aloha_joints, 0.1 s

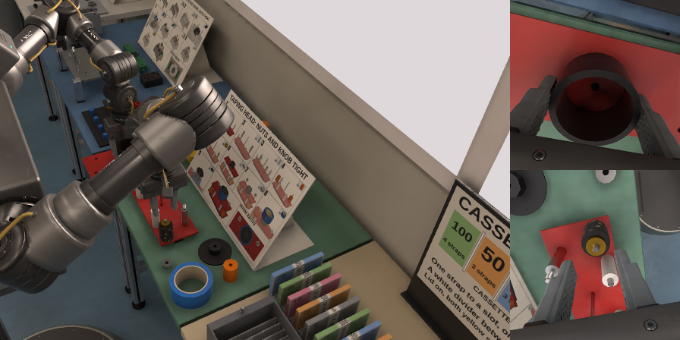R joints 122 2 -119 122 -51 14 116, 395 -44 131, 0 0 -100, -100 -1 0, 39. L joints 105 49 -124 124 -66 -4 72, 420 333 33, 0 0 -100, 100 1 0, 73. Torso joints 697. Camera 105 -903 1064, 40 63 -66, 87 -49 6
[1.834, 0.854, -2.161, 2.165, -1.149, -0.067, 1.254, 0.66, 2.126, 0.029, -2.070, 2.122, -0.888, 0.241, 2.031, 0.35, 0.697]

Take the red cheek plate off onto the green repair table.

[1.833, 0.853, -2.160, 2.168, -1.148, -0.069, 1.257, 0.83, 2.126, 0.029, -2.070, 2.124, -0.888, 0.240, 2.032, 0.44, 0.697]
